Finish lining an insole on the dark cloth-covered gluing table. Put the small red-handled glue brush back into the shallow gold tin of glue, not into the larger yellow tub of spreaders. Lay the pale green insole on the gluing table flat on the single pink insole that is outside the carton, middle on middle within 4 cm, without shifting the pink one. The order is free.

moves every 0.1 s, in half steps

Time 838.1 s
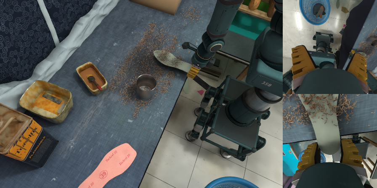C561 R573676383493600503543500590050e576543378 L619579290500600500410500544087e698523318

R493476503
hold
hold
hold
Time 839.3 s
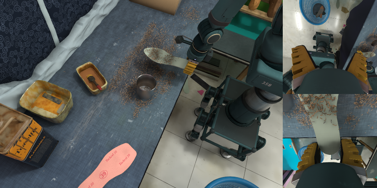C561 R561659374494600502528500596050e591530377 L619579290500600500410500544087e698523318

R430458424500466500500
R431472415500466500500
R434486413500466500500
R436496408500466500500
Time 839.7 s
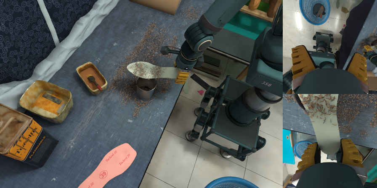C561 R546652357494600501502499600050e591532371 L619579290500600500410500544087e698523318

R438500408500468500500
R437500404498466500500
R437502406498466500500
R436502408500466500500
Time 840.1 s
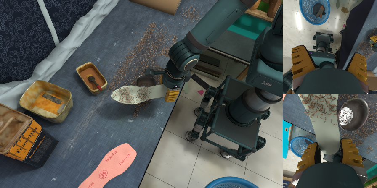C561 R533652337495600499478500597050e585539361 L619579290500600500410500544087e698523318

R436502408500466500500
R435500406498466500500
R436502410498468500500
R434502409500468502500
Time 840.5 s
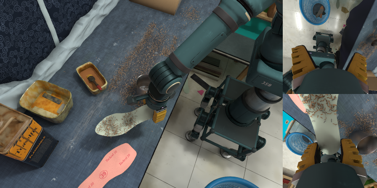C561 R519652317496600498454500589050e578552352 L619579290500600500410500544087e698523318

R436506408500468502500
R438510408500468500500
R441530414498468500500
R450552430498472502500
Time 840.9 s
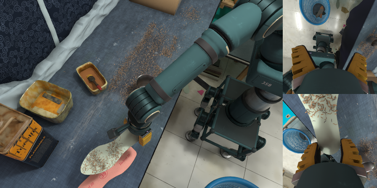C561 R505655297497600498434500575050e570572342 L619579290500600500410500544087e698523318

R466572451498482502500
R480586469
R491576487
R495558497
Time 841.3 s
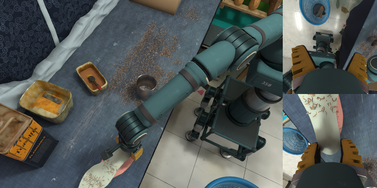C561 R500671290497600497428500569050e567594337 L619579290500600500410500544087e698523318

R498530500
hold
hold
hold
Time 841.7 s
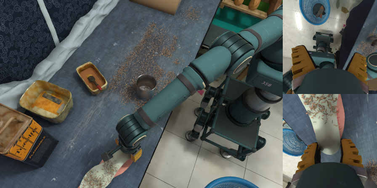C561 R500675290496600497428500569050e567597337 L619579290500600500410500544087e698523318

hold
hold
hold
hold
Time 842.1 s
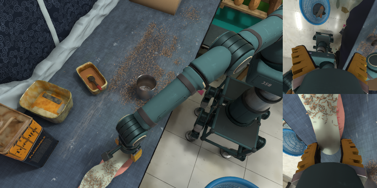C561 R500675290496600497428500569050e567597337 L619579290500600500410500544087e698523318

hold
R498516500
R498530500502500498500
R498530500
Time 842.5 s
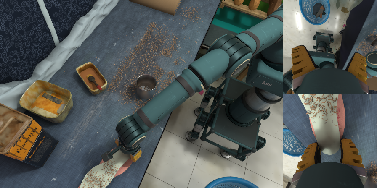C561 R500678290497600497428500569050e567601337 L619579290500600500410500544087e698523318

R498522498
R500518500
R500514500500502500537
R500508498
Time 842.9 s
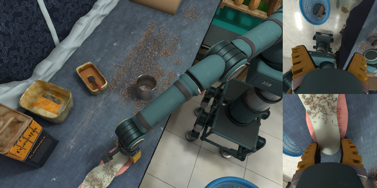C561 R500682290497600497428500570050e567606337 L619579290500600500410500544087e698523318

R500504500
hold
hold
hold
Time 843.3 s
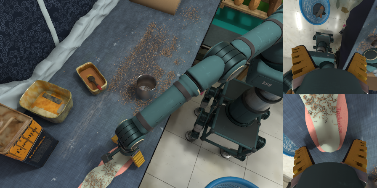C561 R500683290497600497428500570084e567606337 L619579290500600500410500544087e698523318

hold
hold
hold
hold
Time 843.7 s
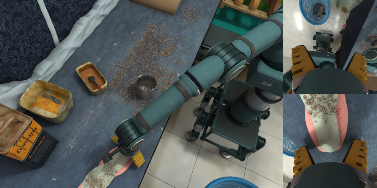C561 R500683290497600497428500570084e567606337 L619579290500600500410500544087e698523318

hold
hold
R500488500
R500476500
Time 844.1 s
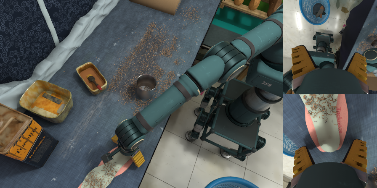C561 R500682290498600497428500570084e567605337 L619579290500600500410500544087e698523318

R500460500
R502450502
R509430506
R519422513
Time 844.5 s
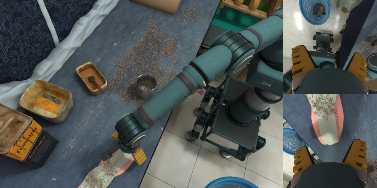C561 R501671290497600497428500570084e567593337 L619579290500600500410500544087e698523318

R537424525
R556432538500500500500
R561440543
R558450540
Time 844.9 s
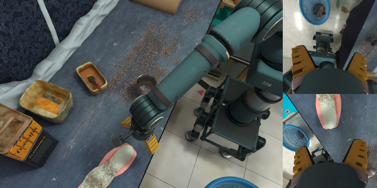C561 R511656297497600497428500570084e572568343 L619579290500600500410500544087e698523318

R547464532
R531476523
R516488511
R505496503
